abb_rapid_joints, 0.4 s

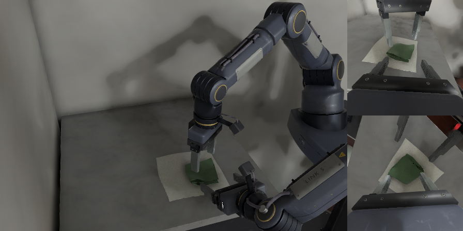R joints -29 59 -13 60 -8 70 -105, 584 -8 944, 0 0 -100, 77 64 0, 81. L joints 7 54 -6 82 -121 -64 47, 564 72 920, 9 -91 -41, -99 -10 0, 90. Torso joints 514. Camera 855 583 1506, -25 -80 -55, -96 29 1
T_ROB_R: MoveAbsJ [-28.7,58.8,-13.1,59.6,-7.9,69.6,-105.3], vmax, fine, tool0;
T_ROB_R: g_MoveTo 81.4;
T_ROB_L: MoveAbsJ [6.7,53.7,-5.5,82.5,-121.1,-64.1,47.1], vmax, fine, tool0;
T_ROB_L: g_MoveTo 90.4;
Set_torso [513.5];

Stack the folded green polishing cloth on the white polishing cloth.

T_ROB_R: MoveAbsJ [-29.1,57.9,-12.9,58.5,-8.0,71.7,-105.3], vmax, fine, tool0;
